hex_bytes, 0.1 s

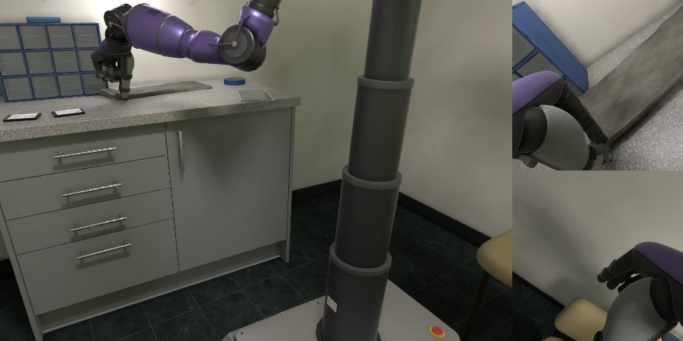R 841 -98 1247, 0 100 0, 89 0 46, 168, tips 26 -18 216, 37 182 218, 7 183 219, -22 184 213, -49 181 180. L -542 285 1488, -7 99 8, 59 11 -80, 0, tips 27 -67 218, 29 -94 221, 11 -79 110, -18 -76 98, -39 -73 89. Camera 1231, 0 39 92, 100 0 0

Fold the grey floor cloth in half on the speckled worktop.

800800800800800800000800800800800800800800800800800800800800800800800800800800800800FFF800800800800800800800800800800800800800800800
